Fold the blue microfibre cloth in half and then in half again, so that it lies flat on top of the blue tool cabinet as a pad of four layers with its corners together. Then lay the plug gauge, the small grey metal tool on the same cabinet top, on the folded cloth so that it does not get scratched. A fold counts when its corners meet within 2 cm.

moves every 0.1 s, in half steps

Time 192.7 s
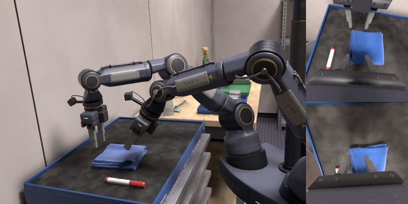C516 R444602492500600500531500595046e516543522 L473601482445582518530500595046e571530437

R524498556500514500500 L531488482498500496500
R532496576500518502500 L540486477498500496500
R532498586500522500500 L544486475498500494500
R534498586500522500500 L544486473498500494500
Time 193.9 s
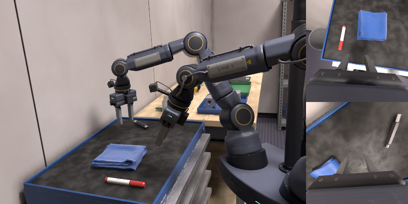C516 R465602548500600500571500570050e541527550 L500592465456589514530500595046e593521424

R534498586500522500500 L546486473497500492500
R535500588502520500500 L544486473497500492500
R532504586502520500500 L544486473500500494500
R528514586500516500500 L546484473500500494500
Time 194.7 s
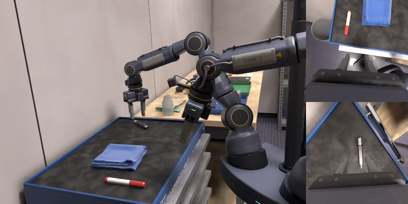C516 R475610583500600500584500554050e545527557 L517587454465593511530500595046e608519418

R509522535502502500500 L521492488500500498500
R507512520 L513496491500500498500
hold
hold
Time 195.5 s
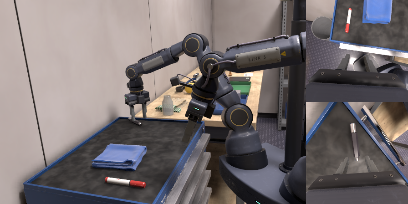C516 R475615586500600500587500550050e543528558 L519586453466593511530500595046e611519417

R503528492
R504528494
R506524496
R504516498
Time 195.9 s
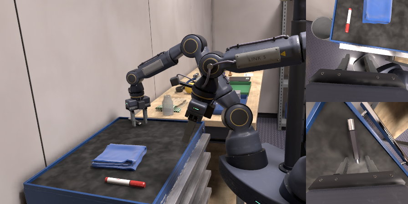C516 R476620585500600500588499548050e542528557 L519586453466593511530500595046e611519417

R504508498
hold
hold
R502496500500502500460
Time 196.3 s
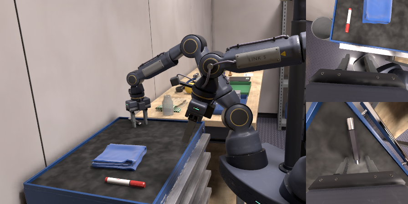C516 R476621585500600500588500547050e541529558 L519586453466593511530500595046e611519417

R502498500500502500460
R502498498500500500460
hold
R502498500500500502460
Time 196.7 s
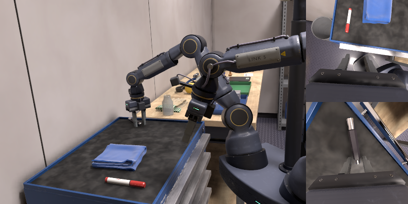C516 R476621585500600500588500547026e541529557 L519586453466593511530500595046e611519417

R502498500500500502467
hold
hold
R504494498
R501476490
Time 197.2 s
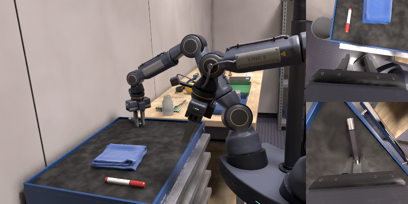C516 R476621584500600500588500547021e541529558 L519586453466593511530500595046e611519417

R501452480
R498432470
R497422460
R493440438
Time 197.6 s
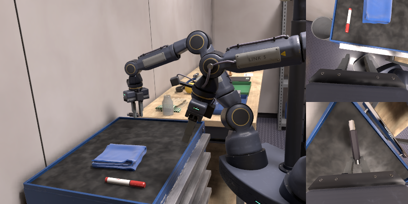C516 R475606577500600500588500547021e547526556 L519586453466593511530500595046e611519417

R490466419
R489486409
R489494405
R489498403
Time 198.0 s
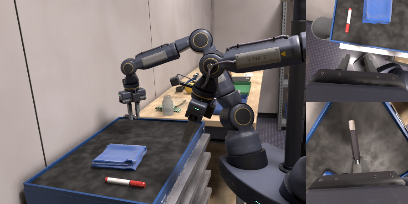C516 R472604557500600500588500547021e548524553 L519586453466593511530500595046e611519417

R487498403
R489498403
R489498405
R489498407
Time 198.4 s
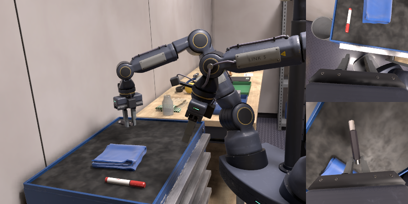C516 R469604538500600500588500547021e544525549 L519586453466593511530500595046e611519417

R489498405
R489498405
R487498405
R489500407
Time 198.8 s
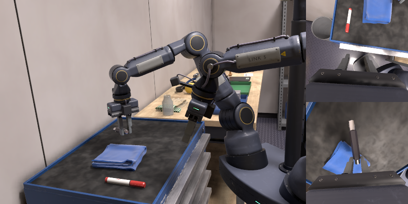C516 R466604514500600500588500547021e538526541 L519586453465593511530500595046e611519417

R490506413
R491520426
R494532442e470516474
R497534456
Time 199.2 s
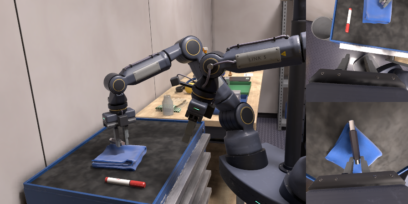C516 R464610499500600500588500547021e532529533 L519586453465593511530500595046e611519417

R498528470
R501514484
hold
hold
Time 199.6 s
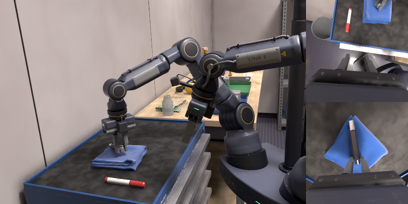C516 R463613496500600500588500547021e530531531 L519586453465593511530500595046e611519417

hold
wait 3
R500498502
hold
hold
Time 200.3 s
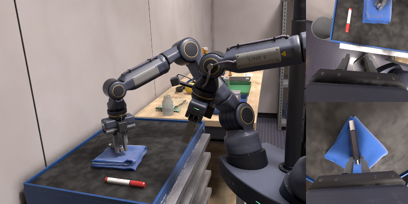C516 R463613496500600500588500547021e530531531 L519586453465593511530500595046e611519417

hold
R502500500
R502506500
R504508500
R504508500
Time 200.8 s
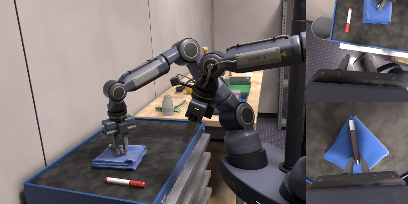C516 R463615496500600500588500547021e529531531 L519586453465593511530500595046e611519417

R502510500
R502510502
R502510502
R502512500
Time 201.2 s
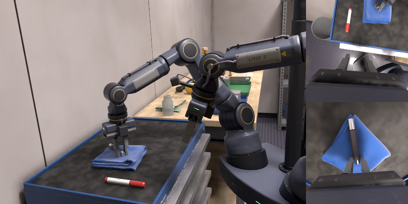C516 R463617496500600500588500547021e529531531 L519586453465593511530500595046e611519417

R502512500
R502494500
hold
hold
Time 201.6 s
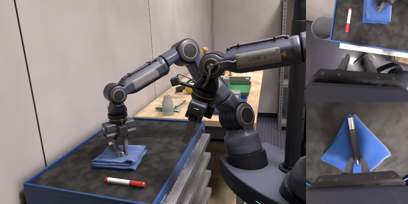C516 R463617496500600500588500547021e529531530 L519586453465593511530500595046e611519417

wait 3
R502496500500500500529
R502494500
R502476500
R502452500
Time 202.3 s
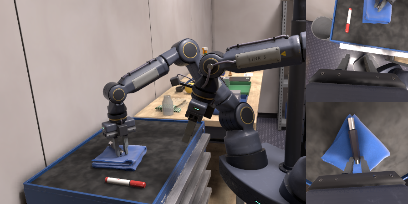C516 R463615496500600500588500547021e529531531 L519586453466593511530500595046e611519417

R506430504
R511420511
R522424526
R533432538
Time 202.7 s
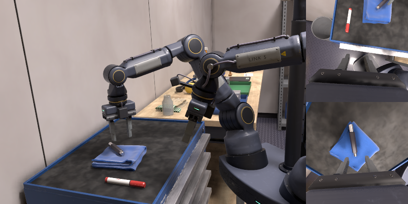C516 R465599499500600500588500547050e535527534 L519586453466593511530500595046e611519417

R537446541
R533454538
R526464530
R520472523
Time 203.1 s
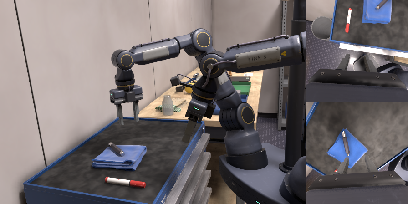C516 R472589507500600500588500547050e543524541 L519586453465593511530500595046e611519417

R513484513
hold
R502498500
hold
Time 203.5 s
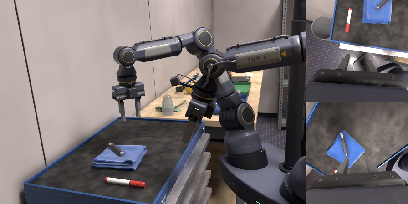C516 R473587509500600500588500547050e545523542 L519586453465593511530500595046e611519417

R498500500500500500484
R474512504500498500500
R448526506500496500500
R434538507500496500507
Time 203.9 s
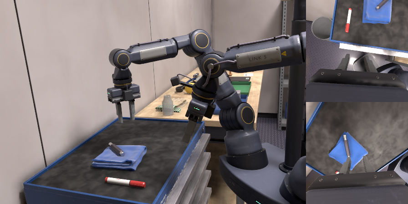C516 R467590510500600500587500548034e539525539 L519586453465593511530500595046e611519417

R434544507
R454552505
R478558504500498502500
R490554503
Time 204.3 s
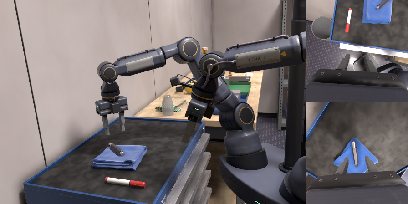C516 R457600511501600500587499549051e530531535 L519586453465593511530500595046e611519417

R496542500
R498522500
hold
hold
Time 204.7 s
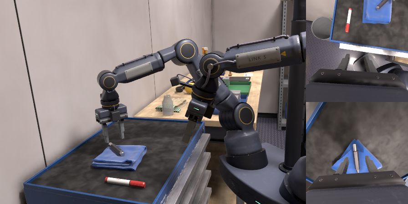C516 R455608511500600500587500550051e528532535 L519586453465593511530500595046e611519417

hold
hold
R501510492500500500480
R501522486500498500479
R503530486
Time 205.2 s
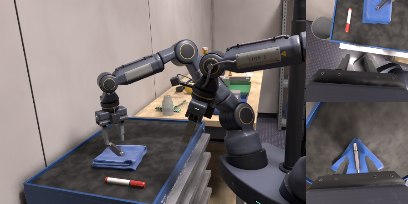C516 R455610509500600500586500551051e527532534 L519586453465593511530500595046e611519417

R505528490
R508526493
R506518496
R504508498
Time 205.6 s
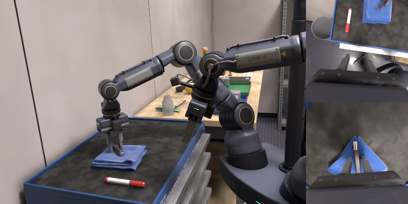C516 R456616508500600500586500551030e526533533 L519586453465593511530500595046e611519417

R502502500
hold
R502498500500500500490
R502498500500500500490
